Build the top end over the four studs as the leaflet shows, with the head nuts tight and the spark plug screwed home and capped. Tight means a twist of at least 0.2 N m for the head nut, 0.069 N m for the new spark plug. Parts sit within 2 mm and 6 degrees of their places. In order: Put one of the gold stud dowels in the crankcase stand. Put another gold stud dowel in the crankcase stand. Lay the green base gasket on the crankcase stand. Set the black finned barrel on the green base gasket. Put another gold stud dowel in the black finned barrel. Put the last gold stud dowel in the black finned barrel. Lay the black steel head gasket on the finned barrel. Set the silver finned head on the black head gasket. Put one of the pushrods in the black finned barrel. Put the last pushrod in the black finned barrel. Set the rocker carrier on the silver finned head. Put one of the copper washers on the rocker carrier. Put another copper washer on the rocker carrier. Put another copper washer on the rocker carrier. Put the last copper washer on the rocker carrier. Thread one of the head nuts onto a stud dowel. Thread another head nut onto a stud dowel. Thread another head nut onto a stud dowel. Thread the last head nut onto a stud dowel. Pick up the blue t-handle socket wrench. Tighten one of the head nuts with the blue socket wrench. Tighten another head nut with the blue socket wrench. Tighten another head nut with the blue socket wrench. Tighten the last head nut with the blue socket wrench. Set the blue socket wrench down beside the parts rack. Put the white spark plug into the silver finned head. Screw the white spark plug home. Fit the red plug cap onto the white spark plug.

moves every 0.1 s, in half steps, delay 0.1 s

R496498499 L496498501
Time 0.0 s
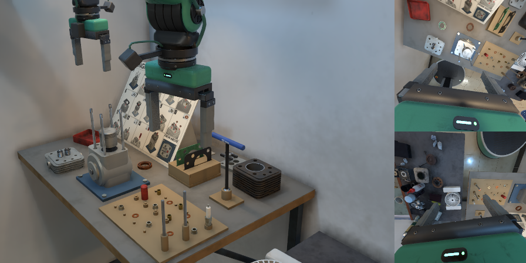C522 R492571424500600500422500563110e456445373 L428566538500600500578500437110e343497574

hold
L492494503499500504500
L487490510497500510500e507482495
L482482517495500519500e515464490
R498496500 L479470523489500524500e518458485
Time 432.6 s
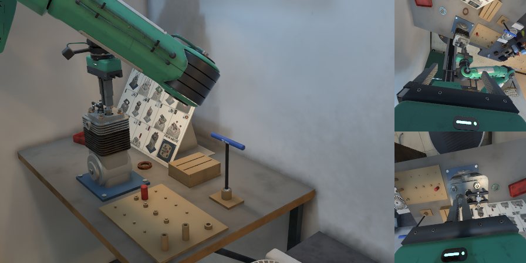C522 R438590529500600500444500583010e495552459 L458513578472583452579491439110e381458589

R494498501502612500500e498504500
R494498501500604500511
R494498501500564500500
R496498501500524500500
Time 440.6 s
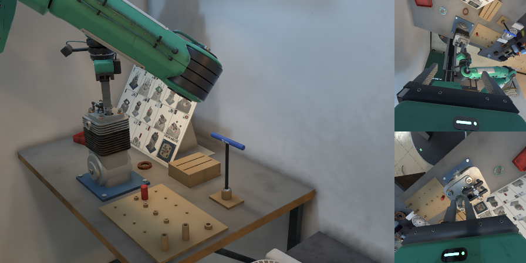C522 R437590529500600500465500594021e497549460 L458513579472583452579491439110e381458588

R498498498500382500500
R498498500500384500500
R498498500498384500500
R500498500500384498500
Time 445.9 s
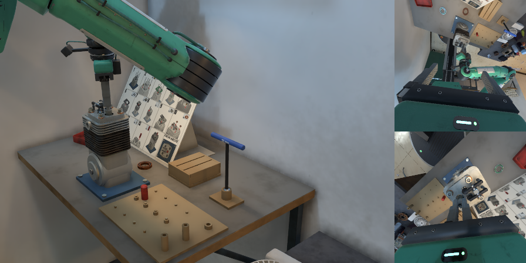C522 R438590529500600500490500599010e496552460 L458513578472583452579491439110e381458589

hold
R498498500502504500500
hold
R498498498
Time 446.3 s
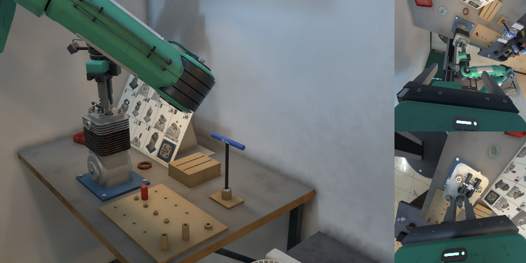C522 R437590529500600500521500598021e493555458 L458513579472583452579491439110e381458588

hold
hold
R498498498500452500500
R498498498500404500500
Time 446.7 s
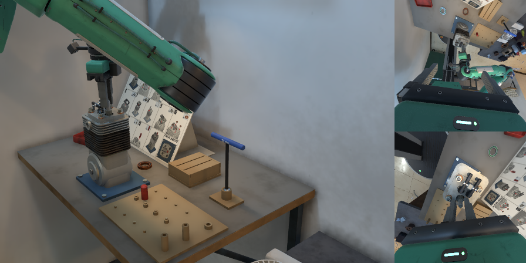C522 R437590529500600500517500599021e493555458 L458513579472583452579491439110e381458588

R498498498500386500500e531452516
R498498498500384500500
R498498498500382500500
R498498498500382500500
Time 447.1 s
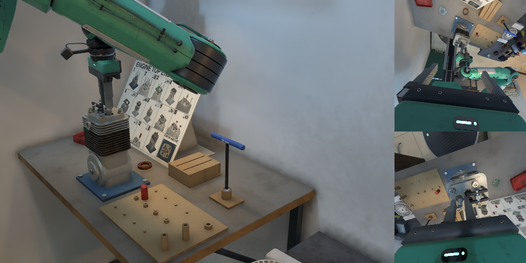C522 R438590529500600501437499577021e499546461 L458513579472583452579491439110e381458588

R498498500500384498500e521458519
R498498500500384498500
R498498500498384500500
R498498500498384500500
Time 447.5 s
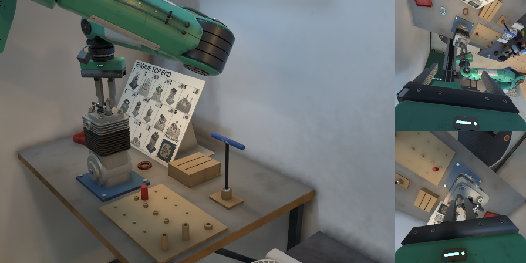C522 R438590529500600500400500501021e503538464 L458513579472583452579491439110e381458588

R498498500500384500500
R500498500500384500500e514458516
R498498500500382500500
R498498500500382500500
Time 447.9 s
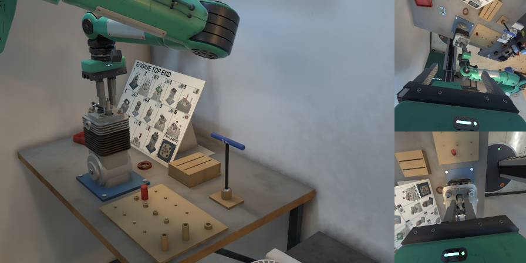C522 R438590529500600500435500424021e506530467 L458513578472583452579491439110e381458588

R496498501500384500500
R498498500500384500500
R496498501500384500500e507462519
R496498501500384498500
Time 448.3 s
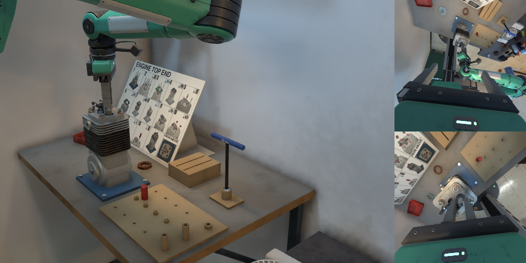C522 R438590530500600500518500402021e508523470 L458513579472583452579491439110e381458589

R496498501502384498500
R496498501500382500500
R498496498500382500500
R496496499500384500500
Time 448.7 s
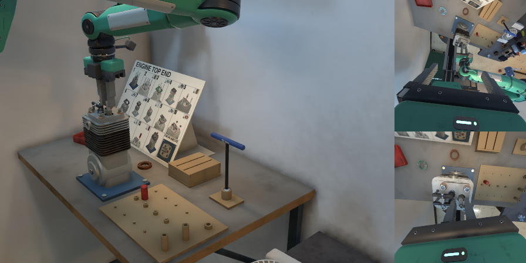C522 R438590530500600500587500451021e509515475 L458513579472583452579491439110e381458589

R496498501500384500500e501462520
R496498501500392500488
R496498501500432500500
hold
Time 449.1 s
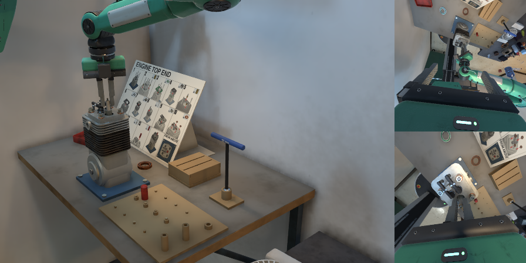C522 R438590530500600500596499529010e509507478 L458513579472583452579491439110e381458589

R496498499500496500500
hold
R496498499500500500497
hold
hold
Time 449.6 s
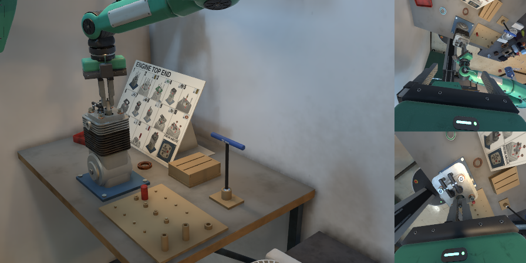C522 R438590530500600501594499534010e509507479 L458513579472583452579491439110e381457589

R496498499500550500500
R496500499500598500500
R496500499500616500500
R496500499500618502500
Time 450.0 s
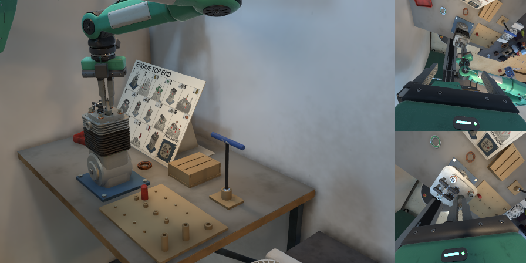C522 R438590530501600500599499488010e509510477 L458513579472583452579491439110e381457589

R496500499500620502500e498530484
R496500499500618500500
R494500499500618500500
R494500499500618500500
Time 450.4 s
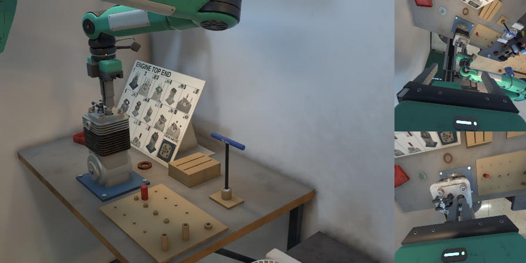C522 R438590530501600500554500416010e509516474 L458513578472583452579491439110e381458589

R494500499500618502500
R492500499500618502500
R492500499500618500500
R492500499500618500500
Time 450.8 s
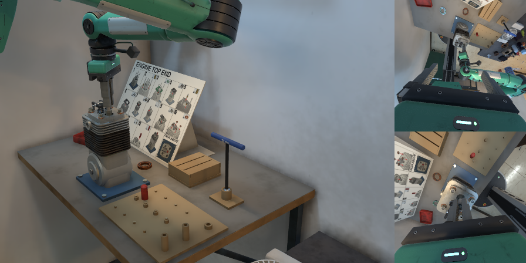C522 R439590529500600500470500405010e508525469 L458513578472583452579491439110e381458589

R492500499500618502500e490532485
R492500499502618502500
R492500501502618500500
R492498501500618502500
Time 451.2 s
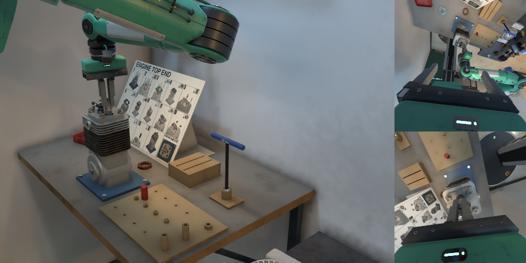C522 R438590529500600500408500462010e506532466 L458513579472583452579491439110e381457589

R492498501500618502500
R492498501502620500500e484536486
R494500501502618500500e484534486
R494500501500618502500
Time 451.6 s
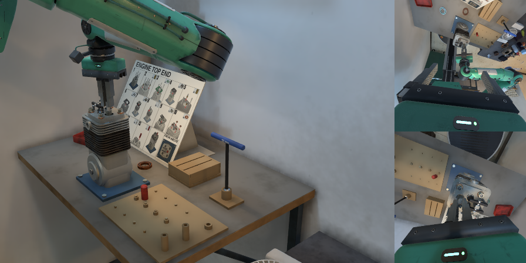C522 R438590529501600500412501547010e502540463 L458513579472583452579491439110e381457589

R494500501500618502500
R494500501502618500500
R494500501502618500500e474542488
R496500501500610502511
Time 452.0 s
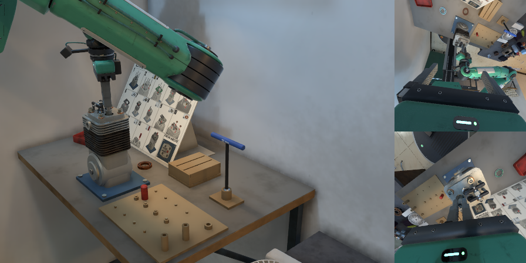C522 R438590529501600500479500598010e497549460 L458513579472583452579491439110e381458589

R496500501500570502500
hold
hold
R498498500500502500500
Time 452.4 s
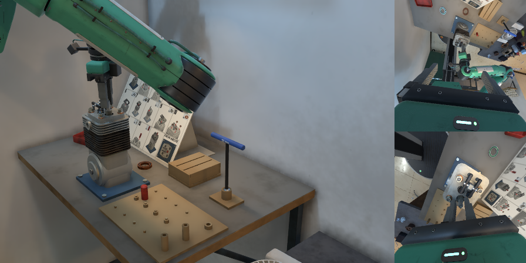C522 R437591529500600500521500598021e493555458 L458513578472583452579491439110e381458589

hold
hold
hold
R498498498500450498500
R498498498500402498500e528460514
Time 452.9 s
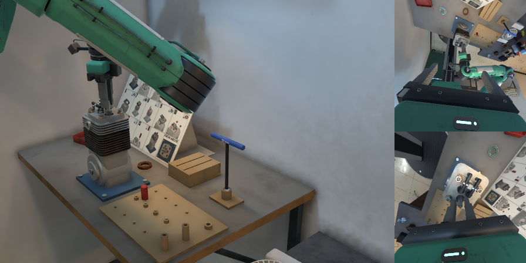C522 R437591529500600500522500598021e493555458 L458513579472583452579491439110e381458588

R498498500500384500500
R498498500500384500500
R498498498500384500500
R497498496500384500500e524456515
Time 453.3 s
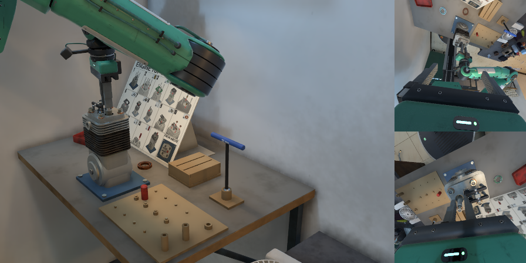C522 R438591529500600500445500584021e499547461 L458513579472583452579491439110e381458588

R498498498500384500500
R498498500500382500500
R498498498498382500500
R498498498498384498500e515460518
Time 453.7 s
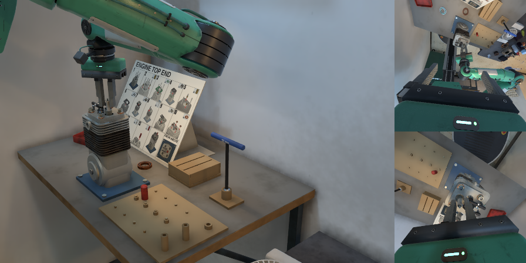C522 R438591529500600501400500500021e504536464 L458513578472583452579491439110e381458588

R498498500500384500500
R498498500500384500500
R500498500500384500500
R498498500500384500500e511462519
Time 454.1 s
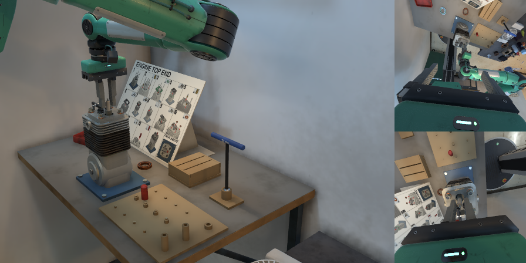C522 R438591529500600500428500431021e506530467 L458513579472583452579491439110e381458589

R498498500500384498500
R496498503500382498500
R496498503500382500500
R496498501500384500500
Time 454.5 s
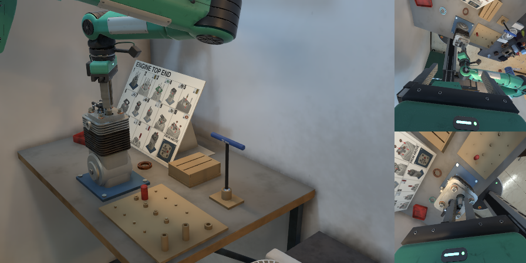C522 R438591530500600500507500400021e508522471 L458513579472583452579491439110e381458589

R496498499500384500500e505462520
R496498499500384500500
R496498501500384500500
R496498501500382500500
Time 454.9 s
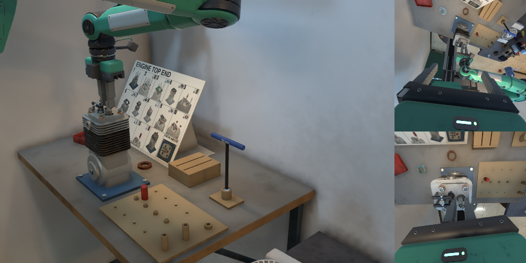C522 R438591530500600500581500441021e509515475 L458513578472583452579491439110e381458588

R496498499500382500500
R496498499500392500488
R496496501500432500500
hold
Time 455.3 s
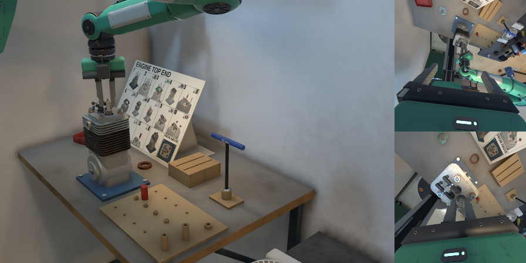C522 R437591529500600500597500523019e509508478 L458513579472583452579491439110e381458588

hold
hold
R494498499500500500497
hold
hold
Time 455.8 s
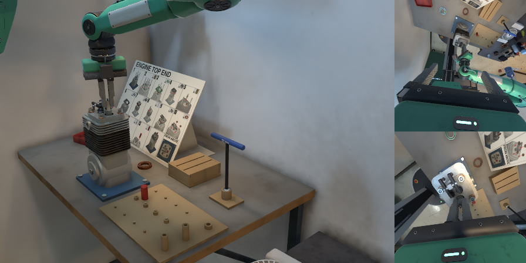C522 R438591530500600500594500534010e509507479 L458513578472583452579491439110e381458589

R494498499500550500500
R496498499500598500500e500522488
R496496499500616500500
R494496499500616500500
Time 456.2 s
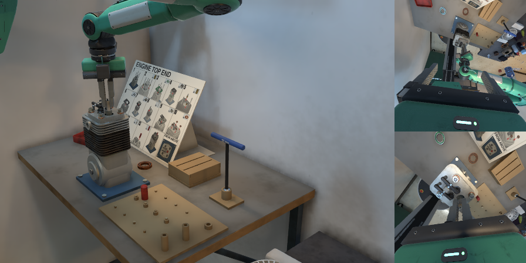C522 R438591530500600500600500500010e509510477 L458513579472583452579491439110e381458589

R494496499500616500500
R494496499500618500500
R493496497500618500500
R493496497502616500500
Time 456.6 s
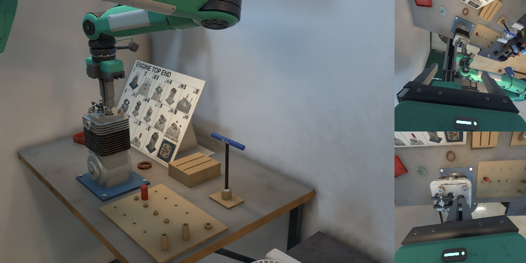C522 R438591530501600500565499424010e509517474 L458513579472583452579491439110e381457589

R494496499502616500500e497530482
R494496499500618502500
R494496499500618502500
R494496499500618500500
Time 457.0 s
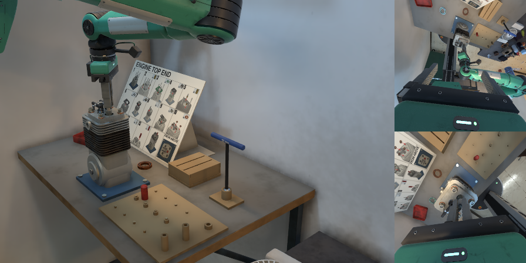C522 R438591529500600500484500401010e508524470 L458513579472583452579491439110e381457589

R494496499500616500500
R492496499502616502500e490532485
R492496499502618502500e488532486
R492496501500610502500e488532488
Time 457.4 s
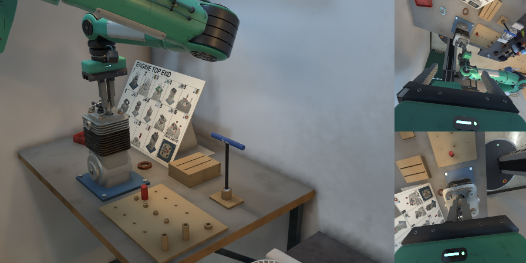C522 R438591529500600500415500448010e506532466 L458513579472583452579491439110e381458589

R492496501500570502500
hold
R494496501
hold
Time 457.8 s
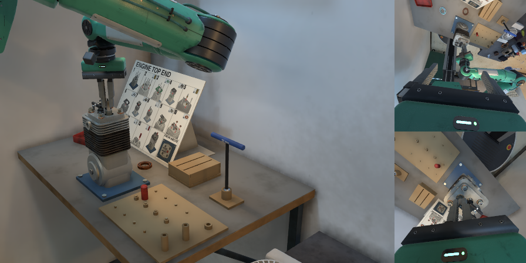C522 R438591529500600500400500497010e504536465 L458513578472583452579491439110e381458589

R494496501500504500500
R494496501502514500500
R494496501502526502500
R494496501500532502500
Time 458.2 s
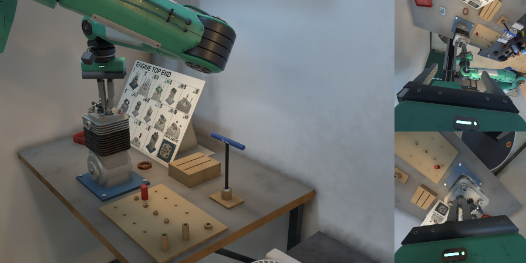C522 R438591529500600500400500507010e504537464 L458513578472583452579491439110e381458589

R494498501500534500500
R494498501500534500500
R494498501500532500500
R494498499502532500500
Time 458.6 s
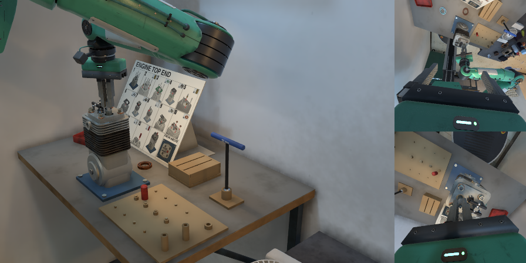C522 R438591529500600500404500528010e503539464 L458513578472583452579491439110e381458589

R494498499502534500500
R494498499500534500500
R494498499500534502500
R494498499500532502500
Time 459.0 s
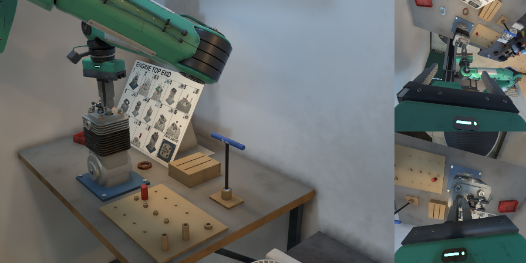C522 R438591529500600500413500550010e502542463 L458513579472583452579491439110e381458589

R492498501500532500500
R492498501500534500500
R494498501500534502500e496506499
R494498501500532502500
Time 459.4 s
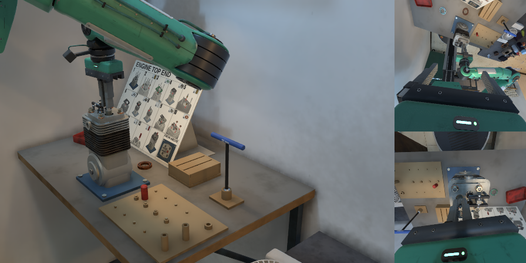C522 R438591529500600500428500569010e500544462 L458513578472583452579491439110e381458589

R492498501500532500500
R492496501500534500500
R494496501500534502500
R494496501500534502500
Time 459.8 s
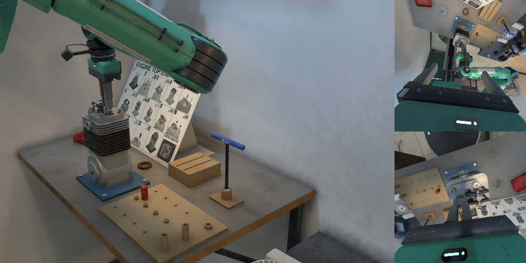C522 R438591529500600500449500586010e499547461 L458513578472583452579491439110e381458589

R494496501502534500500
R494496501502532500500
R494498501500532502500
R494498501500534502500
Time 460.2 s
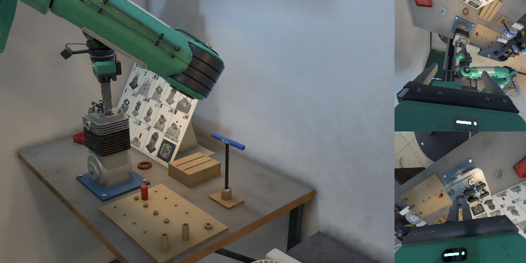C522 R438591529501600500468500595010e498549460 L458513578472583452579491439110e381458589

R492498501500534502500
R492498501500532500500
R492498501502532500500
R492498501502534502500e495506497
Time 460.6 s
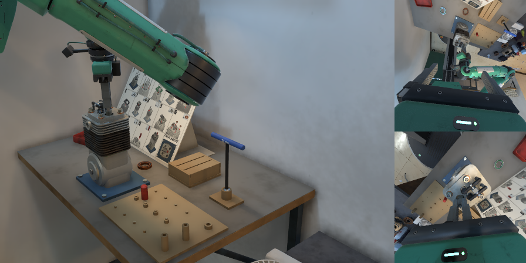C522 R438591529501600500491500600010e496552460 L458513578472583452579491439110e381458589

R494498501500534502500e495506497
R494498501500532502500
R494498501500530502500
R494498501500520500500
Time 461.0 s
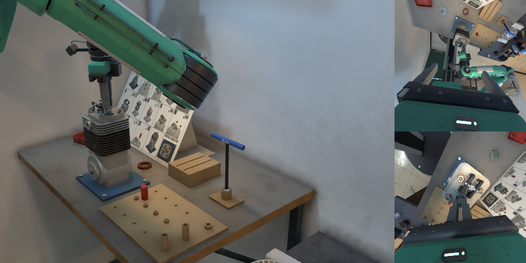C522 R438591529501600500515500599010e494554459 L458513579472583452579491439110e381458589

hold
hold
R496498501500500500500
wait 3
R496498501500500500511
